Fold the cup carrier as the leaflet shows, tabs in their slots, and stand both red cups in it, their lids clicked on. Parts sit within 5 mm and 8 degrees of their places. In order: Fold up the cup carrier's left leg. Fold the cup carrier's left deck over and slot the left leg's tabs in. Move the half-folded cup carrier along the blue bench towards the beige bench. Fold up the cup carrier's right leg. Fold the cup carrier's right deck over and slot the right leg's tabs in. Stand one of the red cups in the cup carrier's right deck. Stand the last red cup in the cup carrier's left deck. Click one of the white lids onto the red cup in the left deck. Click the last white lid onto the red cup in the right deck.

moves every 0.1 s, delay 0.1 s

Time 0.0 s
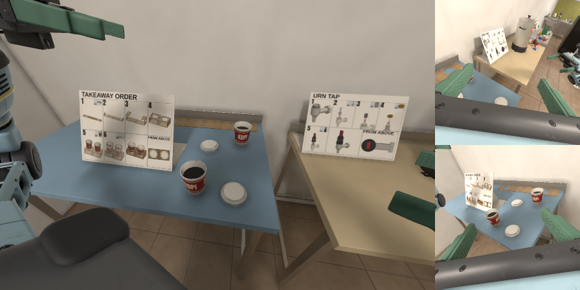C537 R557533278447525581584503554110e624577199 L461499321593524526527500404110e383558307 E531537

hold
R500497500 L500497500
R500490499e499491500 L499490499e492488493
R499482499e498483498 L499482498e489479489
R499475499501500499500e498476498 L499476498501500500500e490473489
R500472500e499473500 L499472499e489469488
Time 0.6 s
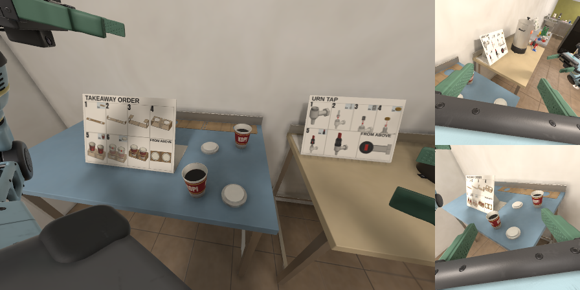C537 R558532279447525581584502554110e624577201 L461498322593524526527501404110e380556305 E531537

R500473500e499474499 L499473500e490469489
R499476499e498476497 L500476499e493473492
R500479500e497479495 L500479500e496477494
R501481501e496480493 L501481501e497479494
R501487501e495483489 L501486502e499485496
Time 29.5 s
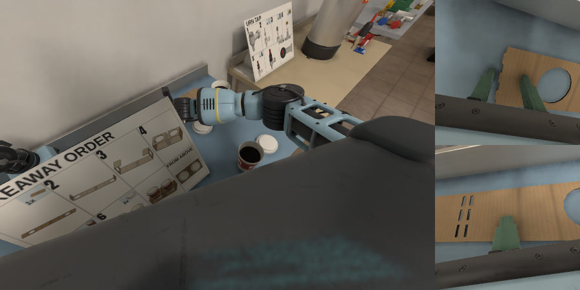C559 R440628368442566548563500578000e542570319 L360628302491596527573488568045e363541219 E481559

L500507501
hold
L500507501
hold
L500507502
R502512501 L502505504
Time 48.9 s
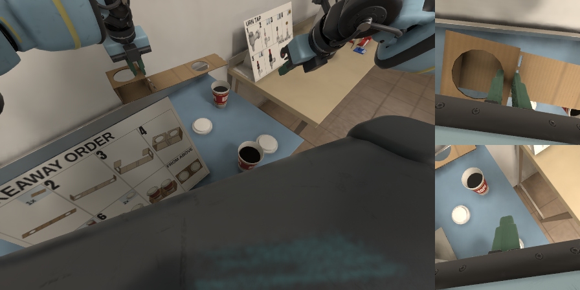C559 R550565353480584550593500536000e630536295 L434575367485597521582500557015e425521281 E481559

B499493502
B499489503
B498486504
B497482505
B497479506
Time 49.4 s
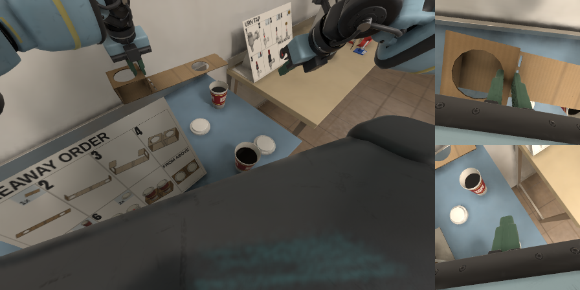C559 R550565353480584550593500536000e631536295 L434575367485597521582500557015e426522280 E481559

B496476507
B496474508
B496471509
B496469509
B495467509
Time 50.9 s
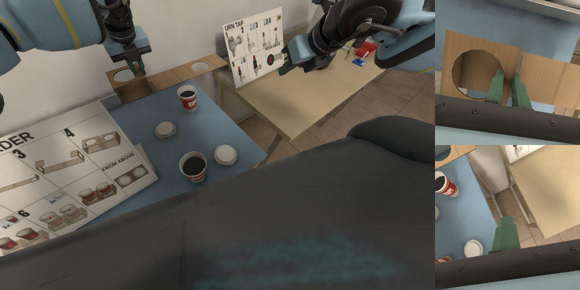C559 R550565353480584550593500536000e631536296 L434575367485597521582500557015e426522280 E481559

B495468510
B495469509
B496471508
B496474507
B497478507
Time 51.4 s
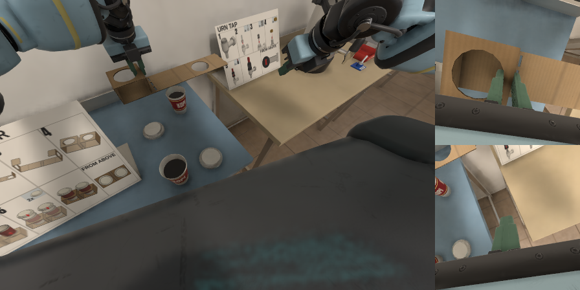C559 R550565353480584550593500536000e630536295 L434575367485597521582500557015e425522280 E481559

B497481506
B498483505
B498487504
B498490503
B499494502
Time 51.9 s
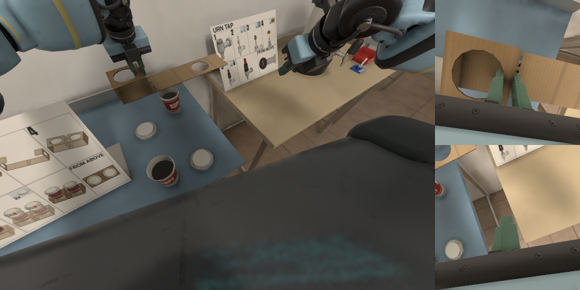C559 R550565353480584550593500536000e629536295 L434575367485597521582500557015e425522280 E481559

hold
hold
L507501494500502500500
L517501486500503500500
L525501478500505500500
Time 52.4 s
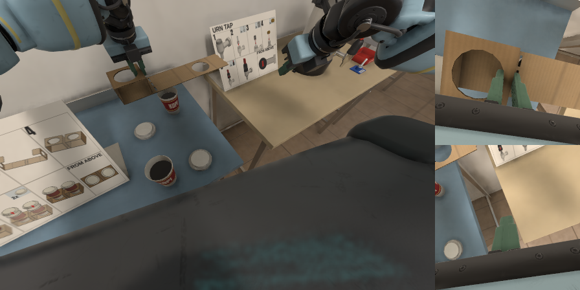C559 R550565353480584550593500536000e630536295 L437576365485597521583500556015e422519279 E481559

L530503473500506499500
L533504471500506499500
L534503472499506500500
L533504472499506500500
L532507472500506499500
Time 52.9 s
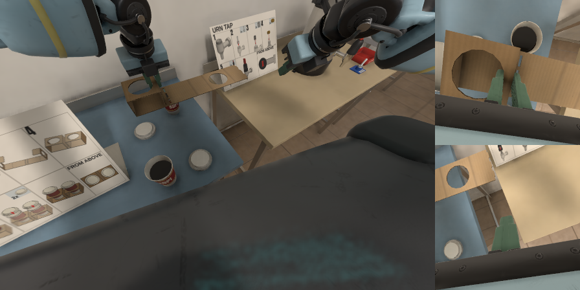C559 R550565353480584550593500536000e630536295 L454577350488597523589500546015e417512275 E481559

L527515476500506499500
L521524482499505500500
L513533489e505509505
L506536495
L502537498
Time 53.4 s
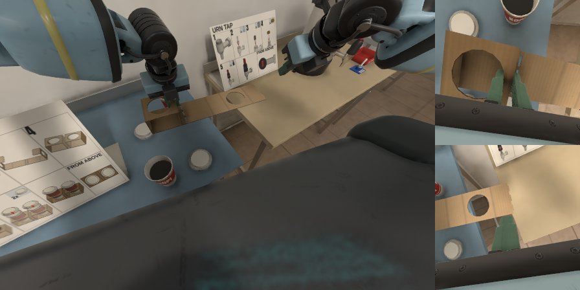C559 R550565353480584550593500536000e629536295 L465589340489597523592501539015e419515277 E481559

L500537499
L500537500
L501536500
L500530500
L500523500501501499500
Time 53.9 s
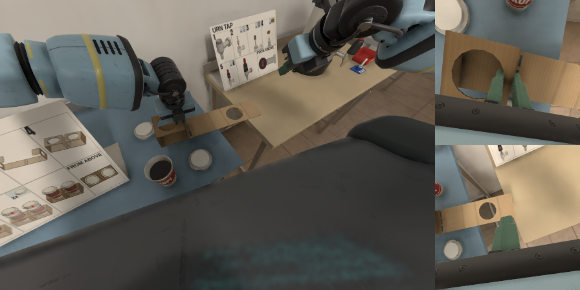C559 R550565353480584550593500536000e629536295 L465610340489597523592501540015e420525280 E481559

L500518500
L500514499500500500500
L500509500
L500507500
L500504500
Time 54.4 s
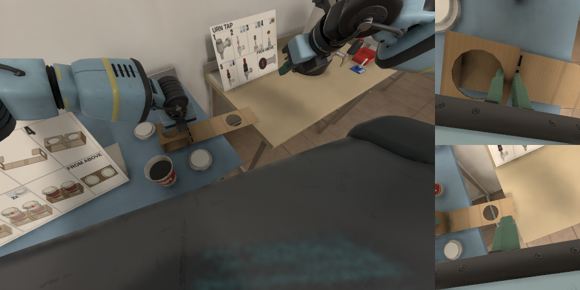C559 R550565353480584550593500536000e629536295 L465618340490597523592500539015e421530281 E481559

hold
hold
R500505502499500501540 L499501500499500500515
R501511503499500502540
R502517504499500504540
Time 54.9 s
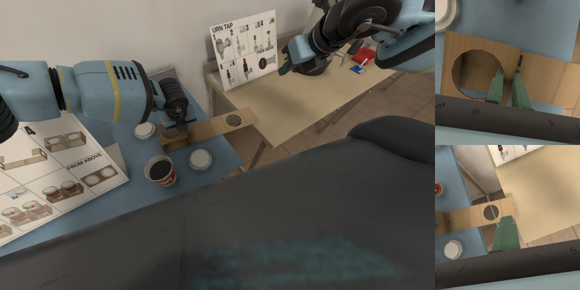C559 R550566353479585549593501536007e630536294 L465618340490597524592500539023e421530281 E481559

R502520504499500505530 L499498500
R502521504498499504500 L500492498e501491499
R501521505498499504500 L501485496
R501521505498500505500 L503481495
R502522505498500505500 L503479495
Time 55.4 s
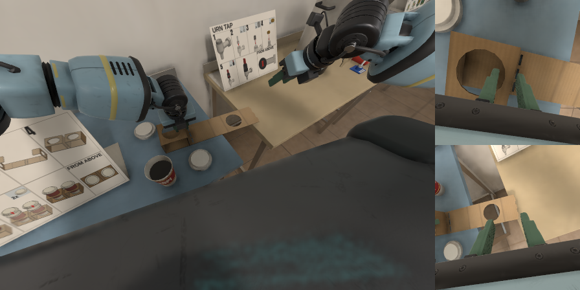C559 R551578356473584547592510537045e632540291 L465614339490597523592500539030e420525280 E481559

R502521505498500505500 L502476495
R502521505498500505500 L501476494500500500500
R501521505499499505500 L500480494501503500500
R501522505499499504500 L498486495501508500500
R501522505498500504500 L495491495503516499500
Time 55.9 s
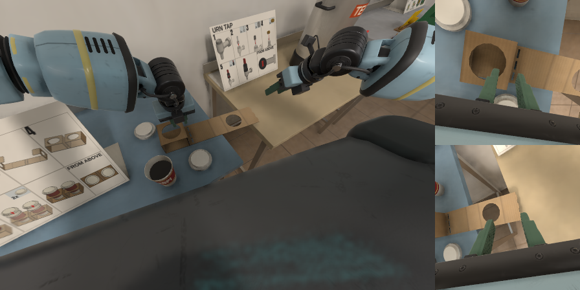C559 R552590359464582544591520537045e634543289 L466602336491596525593500536030e416518277 E481559

R501521505498500505500 L492496494504523498500
R501521504498500505500 L489498493505525497500
R502521505498500504500 L489498493505526497500
R502521505498499504500 L490498493504526498500e472503484
R502521505498499505500 L490499493504526498500e475502484
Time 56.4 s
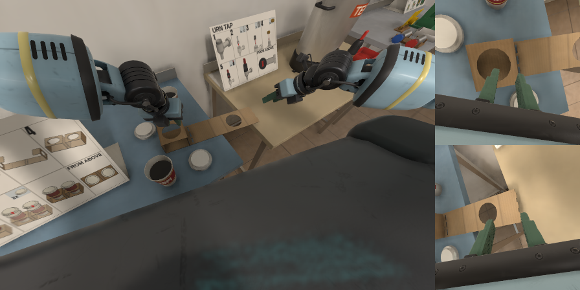C559 R553601362458581541589528536045e633545290 L461600333508594534600495492030e401518269 E481559

R502522505498500505500 L490499492505526497500e474506483
R502522505498500505500 L490499492505525497500
R501515504499500504500 L490497492505525498500
R501512503e498499503 L490498491505526498500
R501507502500500501500 L490499491505526498500
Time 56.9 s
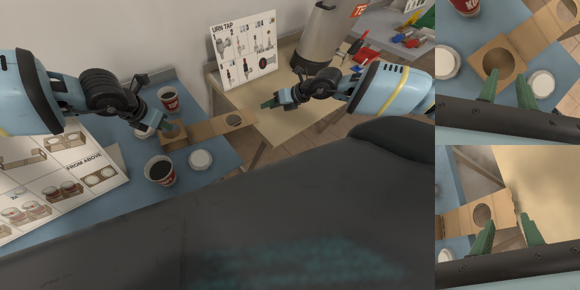C559 R554612365451578539586537535045e632547291 L455599328528590534584495445030e387523259 E481559

L490499492505526498500
L489499491504527497500
L489498491504526497500
L491498492504521498500
L494499494503516499500
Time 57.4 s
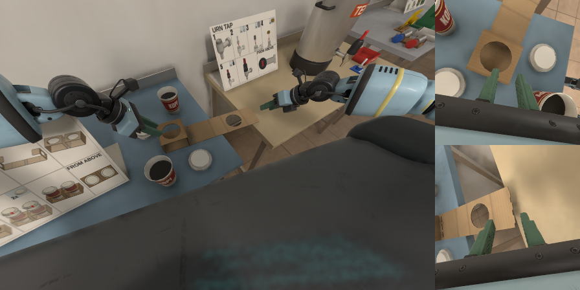C559 R554613365450578539586537536045e632547291 L450598323546586523548498412030e378533251 E481559

R500500500 L497500497502509500500
hold
hold
R496506503 L503509502500500500470
R492512506 L507518503
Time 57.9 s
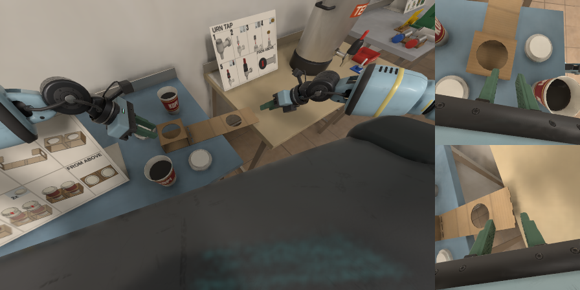C559 R554613365450578539586537536045e632547292 L448598322549585521538501407030e378535251 E481559

R489519509 L510528505
R487522512500501501500 L511531507
R487524512 L508527504e509511511
R487522512500501500500 L503517502
R489519510 L501511500
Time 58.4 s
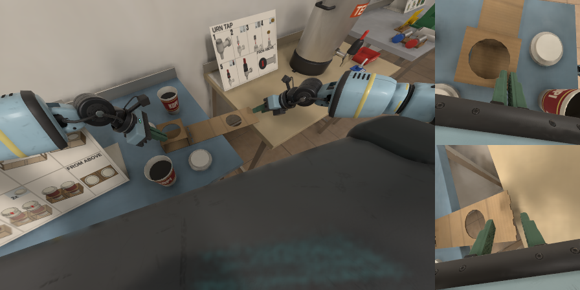C559 R547624371450578539586538535045e624553300 L453612325549585520538500407000e382541256 E481559

R492515507 L500509499
R496508504500501500500 L500509499
hold
hold
hold
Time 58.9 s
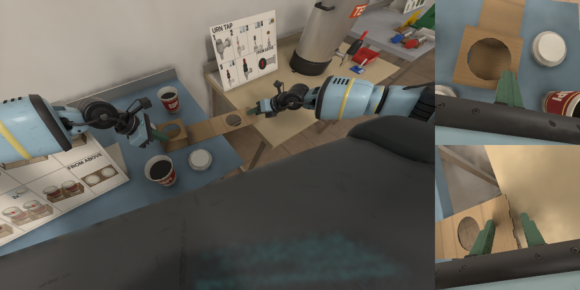C559 R544630374451578539586538534045e621555303 L453613326549584521538501408000e381542257 E481559

hold
hold
R499500502
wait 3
R495499500
R490499498 L500508499
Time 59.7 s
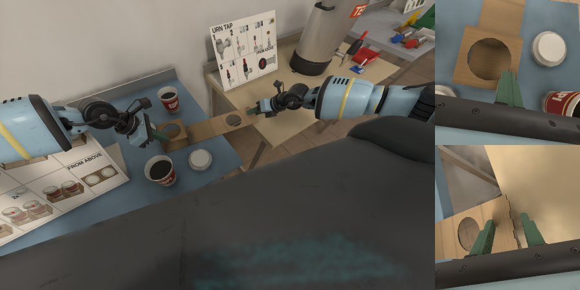C559 R544630374451578539586537533045e620555304 L453613326549584521538501408000e381542257 E481559

R490499498500500501500
R494498498499500502500
R498495499497500506500
R499490500496500509500
R498486500496500509500
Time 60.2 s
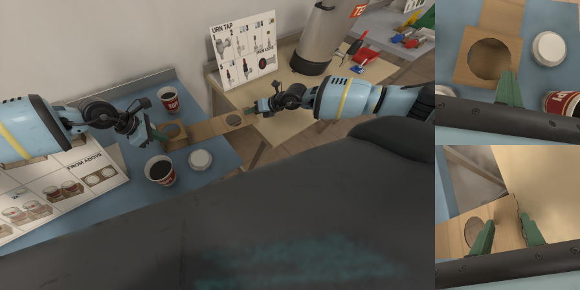C559 R541628373446575538584544532045e621555303 L453613325549584521538501407000e381542256 E481559

R498484500497500509500
R497482500497500508500
R496479500497500506500
R494476499
R492476498500500501500
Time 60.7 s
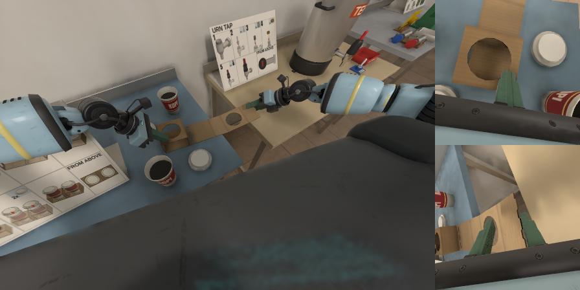C559 R540617373436569534577557530045e624553301 L453613325549584521538501408000e381542257 E481559

R491478497
R491481496
R494489497
hold
hold
